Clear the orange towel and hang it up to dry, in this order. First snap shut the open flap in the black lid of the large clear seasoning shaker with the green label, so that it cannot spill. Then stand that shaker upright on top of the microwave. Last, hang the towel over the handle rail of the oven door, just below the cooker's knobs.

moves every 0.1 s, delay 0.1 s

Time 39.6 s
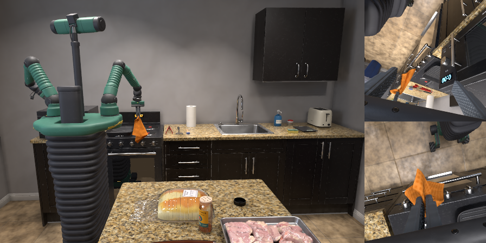C511 R402607822500600500400500495006e379492764 L237574798565572525464500593110e233486725

R501518499
R501517499
R501517499
R501516498
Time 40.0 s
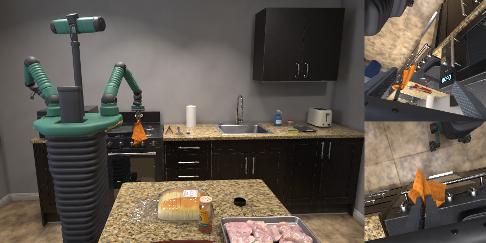C511 R402616823500600500400500495006e380495768 L237574797565572525464500593110e233486725

R500514498
R500508499
hold
hold
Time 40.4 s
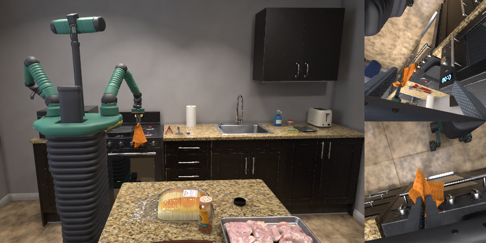C511 R402622822500600500400500495006e381498771 L237574798565572525464500593110e233486725

hold
hold
hold
hold
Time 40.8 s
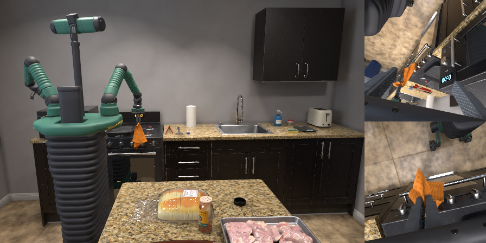C511 R402622822500600500400500495006e381498771 L237574797565572525464500593110e233486725

hold
hold
hold
hold
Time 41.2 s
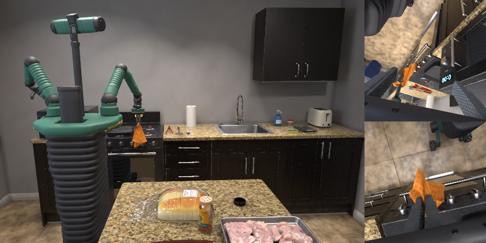C511 R402622822500600500400500495006e381498771 L237574798565572525464500593110e233486725

hold
hold
R501506500
R501514500
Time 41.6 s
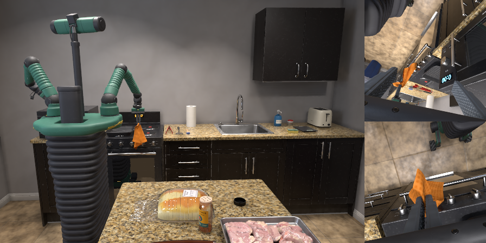C511 R402622823500600500400500495006e381498771 L237574798565572525464500593110e233486725

R500518501
R500518502
R498515506
R496511510
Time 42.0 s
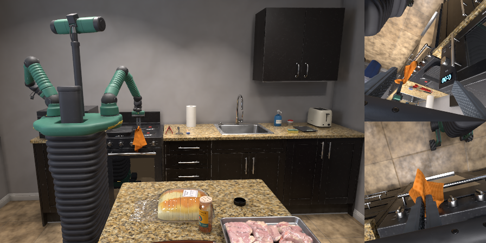C511 R402630824500600500400500495006e382503775 L237574798565572525464500593110e233486725

R494508513
R493506515
R492505515
R493505515
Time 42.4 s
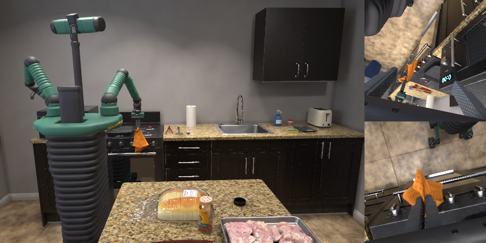C511 R399634830500600500400500495006e381508779 L237574798565572525464500593110e233486725

R493505516
R493506515
R493506515
R493506515
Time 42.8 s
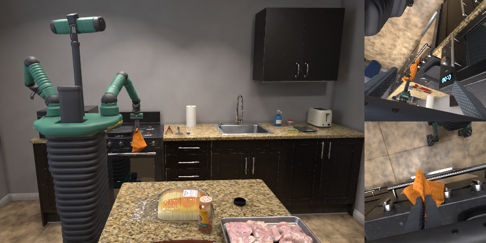C511 R396637837500600500400500495006e379513783 L237574798565572525464500593110e233486725

R493507515
R494509513
R496515508
R499522503
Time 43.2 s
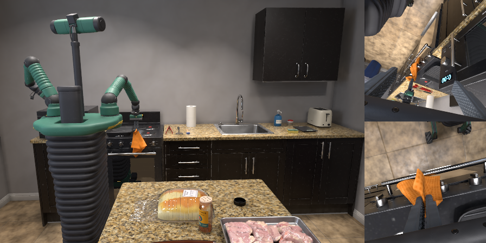C511 R393641843500600500400500495006e378519787 L237574798565572525464500593110e233486725

R501525501
R501526499
R500526499
R500527499
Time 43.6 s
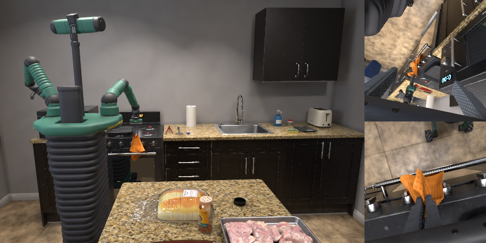C511 R393653844500600500400500495006e378528790 L237574798565572525464500593110e233486725

R501526500
R500526500
R500523502
R501518503
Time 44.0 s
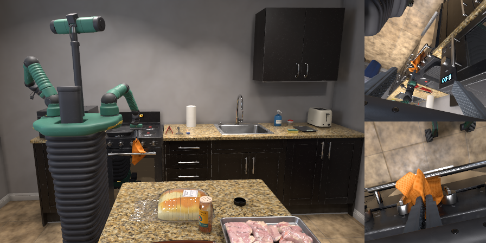C511 R393664843500600499400500495006e379537793 L237574797565572525464500593110e233486725

R501509502
hold
R500498502
hold
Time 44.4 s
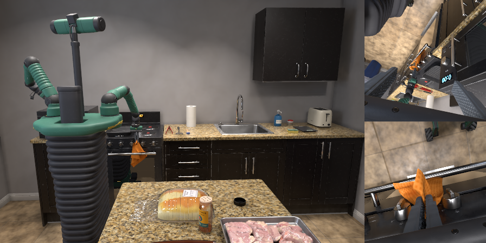C511 R393668843500600499400500495006e379541793 L237574797565572525464500593110e233486725

hold
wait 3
R500498501
R501501492
R502505482
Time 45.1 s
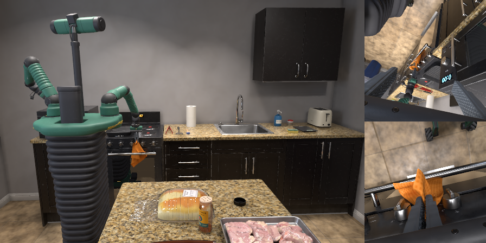C511 R393668843500600500400500495006e379541793 L237574797565572525464500593110e233486725

R502509471
R503511465
R502513463
R502516465
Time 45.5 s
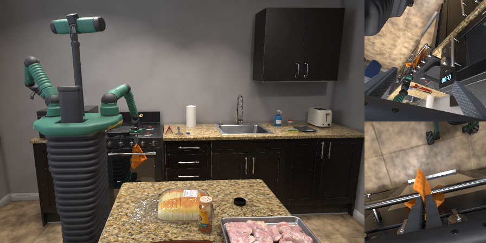C511 R394673831500600500400500495006e381538792 L237574798565572525464500593110e233486725

R503522470
R502528476
R501533485
R501536493
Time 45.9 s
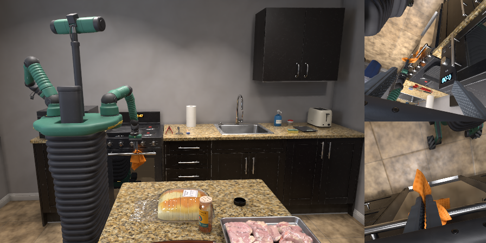C511 R394684819500600500400500495006e385541792 L237574797565572525464500593110e233486725

R500536502
R500533509
R500526511
R500518511500500500540
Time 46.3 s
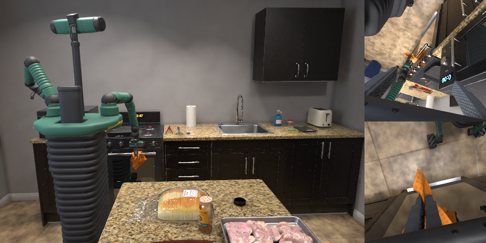C511 R394700821500600500400500495006e385557793 L237574798565572525464500593110e233486725

R500509507501500500540
R500502502501500500537
hold
hold
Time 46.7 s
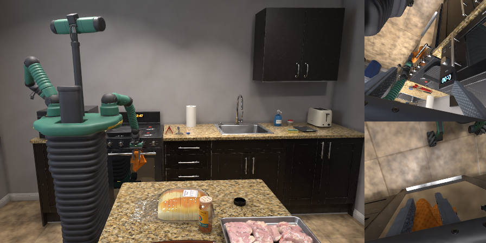C511 R394704823500600500400500495048e385564793 L237574798565572525464500593110e233486725

hold
hold
hold
hold
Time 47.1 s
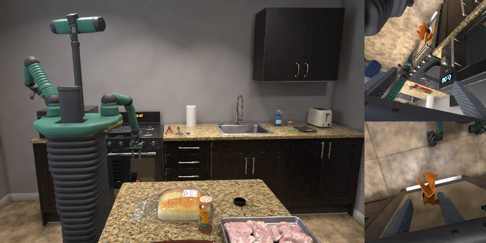C511 R394703824500600500400500495049e385564793 L237574798565572525464500593110e233486725

R501498488500500500508
R502498476500500500523
R502497464
R503493457500500500522
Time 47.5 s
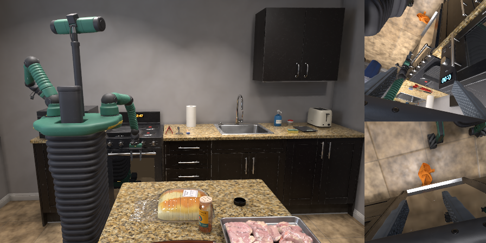C511 R394703817500600500400500495072e386562793 L237574798565572525464500593110e233486725

R503483455
R502472458500500500517
R502464466
R502463474499500500507
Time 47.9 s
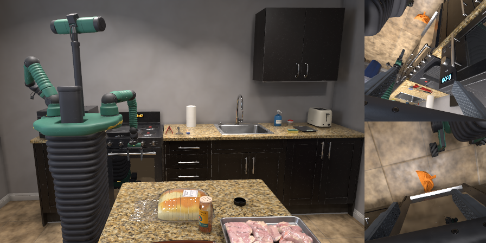C511 R395695799501600501400501495103e392551791 L237574798565572525464500593110e233486725

R501469482
R501478487
R501488493
hold
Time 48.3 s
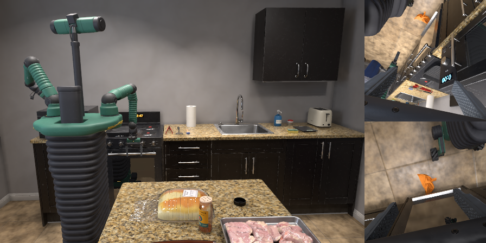C511 R396683792501600500400501495110e395538789 L237574797565572525464500593110e233486725

hold
hold
hold
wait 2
R500500499 L501500499
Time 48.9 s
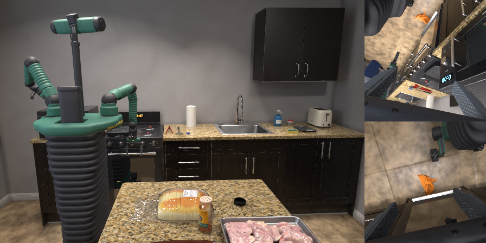C511 R396683792501600500400501495110e395537789 L237574797565572525464500593110e233486725

R500504499e503505499 L501504499e499505501
R500507500e503509499 L500507499e499510501
R501510500e501512499 L500510498e500513500
R501513499e499515500 L501513498e500516500
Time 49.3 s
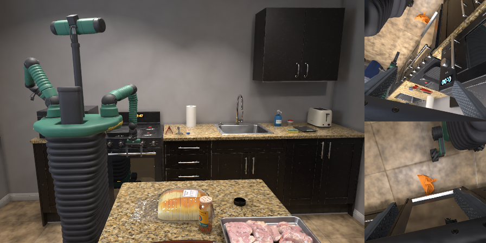C511 R396686792501600500400501495110e396539788 L237576798565572525464500593110e233488725

R501517499e499518500 L501516499e499519501
R500519499e499521500 L501519499e499521501
R500522499e500524501 L500522499e498522502
R500525499e500527501 L500525499e497523502
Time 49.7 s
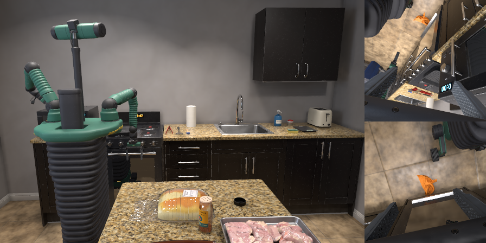C511 R396694792501600500400500495110e396546788 L237585797565572525464500593110e233496725

R501523500e500525501 L501523499e497523501
R501521500e500523500 L501521498e499522501
R500519499e499521500 L501519498e500521501
R500519499e499521500 L501518499e500521501
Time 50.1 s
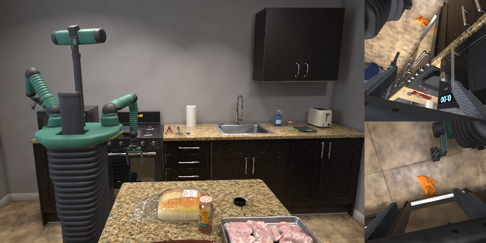C511 R396704792501600500400501495110e396557789 L237595797565572525464500593110e232505725

R500519499e499521500 L500519499e499521501
R500520499e500521500 L500520499e499521501
R500519499e500521500 L501519499e499521500
R501519499e499521500 L501519499e499521500
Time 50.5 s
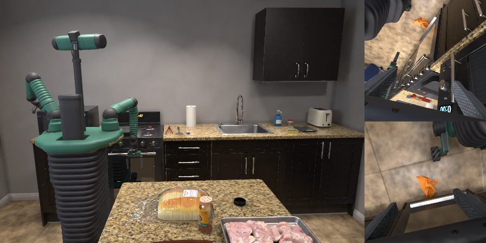C511 R396713792501600500400501495110e396566789 L237604798565572525464500593110e232514725

R501519499e499520500 L500518498e500521501
R500520499e499522500 L500519498e499522501
R500520500e499521500 L501519499e499522501
R500519500e499521500 L501519499e500521501
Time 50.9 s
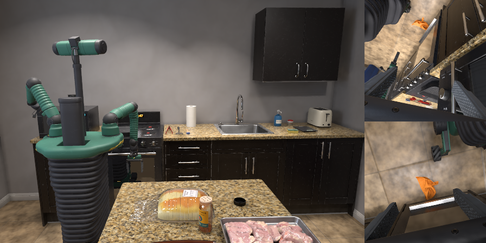C511 R396722792501600500400500495110e396575789 L237613797565572525464500593110e232523725

R500518499e500520500 L501518499e500521501
R500520499e500522500 L501520499e499522501
R501520499e500522500 L500520499e499522501
R501519499e499521500 L500519499e499522501
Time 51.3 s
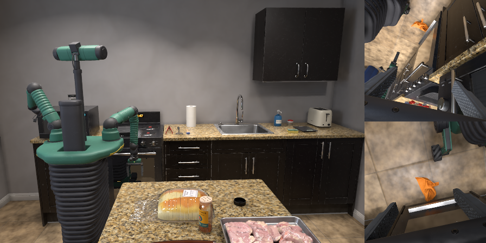C511 R396731792500600500400500495110e396584789 L237622797565572525464500593110e232532725

R500520500e499522500 L500520499e499522501
R500521500e499522500 L501520499e499522501
R500519499e499521500 L501519499e500521501
R500520499e500521500 L500520499e499521501
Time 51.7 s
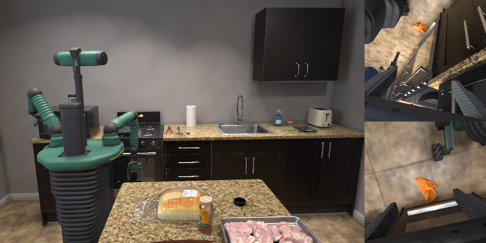C511 R396741792501600500400501495110e396593789 L237631798565572525464500593110e232542725

R500520500e500521500 L500519499e499521501
R500519500e499520500 L501518499e500521500
R500519499e499521500 L501519499e500521500
R501519499e500520500 L500519498e500521501
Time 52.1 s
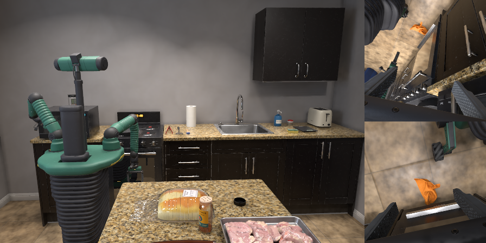C511 R396749792501600500400500495110e396602789 L237640798565572525464500593110e232550725

R501519499e500521500 L500519499e499521501
R500519500e499521500 L501519499e499521501
R500520499e499521500 L501519499e499521501
R500519499e499521500 L500519499e499521501
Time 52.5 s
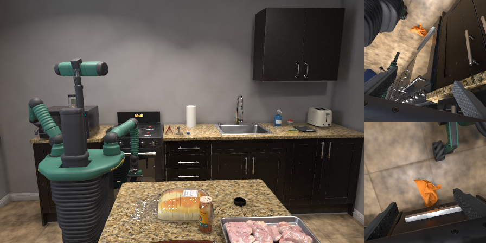C511 R396758792501600500400501495110e396611789 L237649797565572525464500593110e232559725

R500518499e500520500 L500518499e499521501
R500519500e500520500 L500518499e499521501
R501519500e499521500 L501519499e500521501
R501520500e499521500 L501520499e500522501
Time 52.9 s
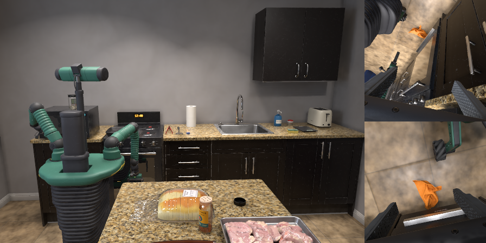C511 R396767792501600500400500495110e396620789 L237658797565572525464500593110e232568725

R500520499e500522500 L500520499e499522501
R500520499e500521500 L500519499e499521500
R500519499e499520500 L500518499e499521500
R500517500e499518500 L501517499e501521500
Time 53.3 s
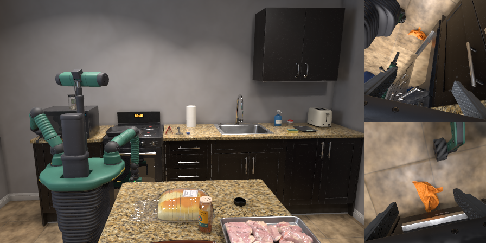C511 R396776792501600500400501495110e396629789 L237667797565572525464500593110e232577725

R500514500e499515499 L501514499e503520500
R500510500e499512499 L501510499e502515500
R501507500e499508500 L500506499e500510501
R500504499e501506500 L500503499
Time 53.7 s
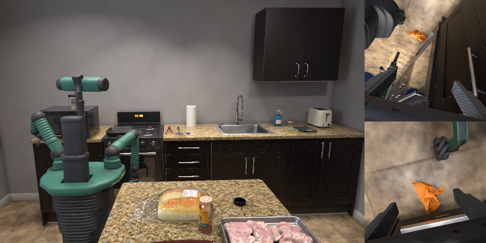C511 R396782792501600500400501495110e396635788 L237673797565572525464500593110e233585725

R500502499e501502500
Re498500501
hold
hold
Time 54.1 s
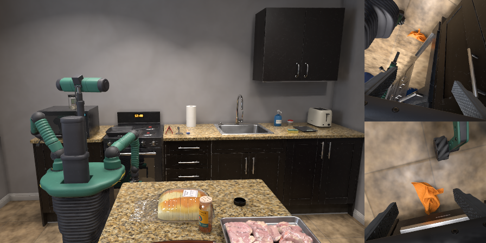C511 R396783792501600500400501495110e396637788 L237673797565572525464500593110e233586725

hold
L500500499
R500502500 L500502499
R500507500e501508500 L500506500e499508501
R500511500e501513500 L501511500e500514501
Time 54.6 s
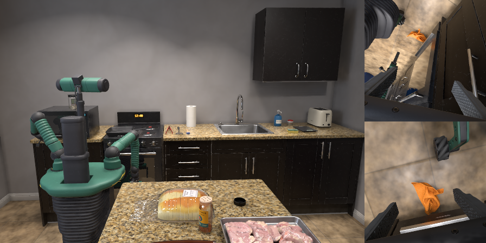C511 R396784792501600500400501495110e395637789 L237674797565572525464500593110e233586725

R500515499e500516500 L501515499e500519500
R501519500e499520500 L500519499e499521500
R501523499e500525501 L500523499e498523501
R500525500e500526501 L501525499e497523502
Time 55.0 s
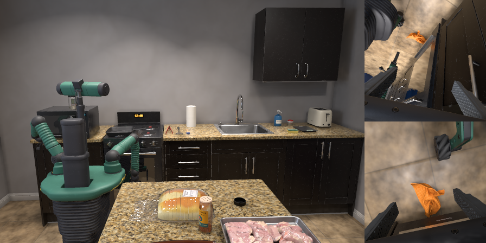C511 R396792792501600500400501495110e396644789 L237683797565572525464500593110e233594725

R500524500e500525501 L501523499e497522501
R500521500e500522501 L500520499e498521501
R500518499e500519500 L500518499e500520501
R500518499e500520500 L501518499e500521501
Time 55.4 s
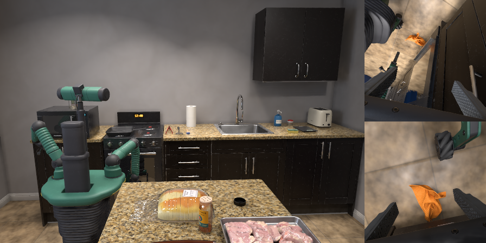C511 R396802792501600500400501495110e396655789 L237693797565572525464500593110e232603725

R500520499e500521500 L501520499e500522501
R500521500e499522500 L500521499e499522501
R500519500e499521500 L500519499e499521501
R500518500e499519500 L500518499e500520500
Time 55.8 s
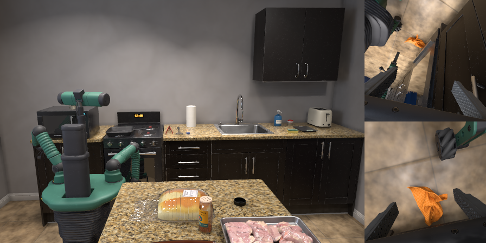C511 R396811792501600500400500495110e396664789 L237702797565572525464500593110e232612725

R500518499e500519500 L500517499e500521500
R500520499e500521500 L501519499e500522501
R500521500e500522500 L501520499e499522501
R500519500e499521500 L500519500e499521501
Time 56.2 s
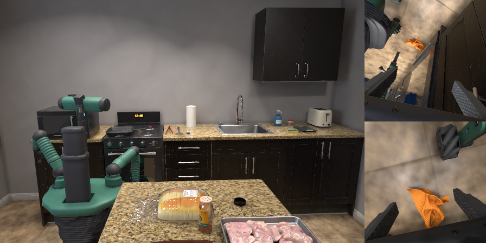C511 R396820792501600500400501495110e396672789 L237711797565572525464500593110e232621725

R501519500e499520500 L500519500e499521501
R501520500e500521500 L500520499e499521501
R500519500e500520500 L501518499e500521500
R500519499e500521500 L501519499e500521500
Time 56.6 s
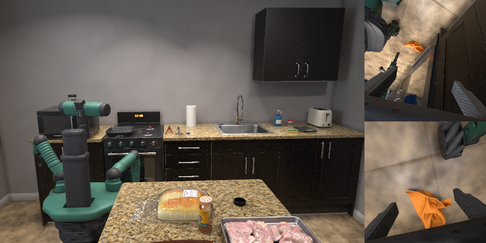C511 R396829792501600500400501495110e396682789 L237720797565572525464500593110e232630725

R500519499e499520500 L500519499e500521501
R500519500e499520500 L500519500e499521501
R500519500e500521500 L500519500e499521501
R500519500e500521500 L500519499e499521500
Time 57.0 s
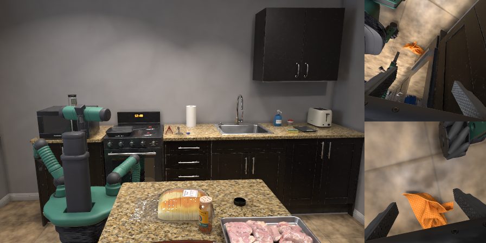C511 R396838792501600500400501495110e396690789 L237728797565572525464500593110e232639725

R500519500e500521500 L500519499e500521500
R500518500e499519500 L500517499e501521500
R500514500e499515499 L501513499e503520500
R500509500e499510499 L501509499e502514500
